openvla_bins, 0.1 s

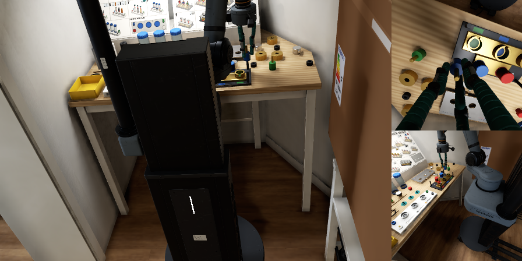R 215 -333 1550, 15 78 61, -58 57 -58, 28. Base. Camera 1632, -15 -78 -60

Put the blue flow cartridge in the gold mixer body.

110 133 125 133 155 149 47 128 128 128
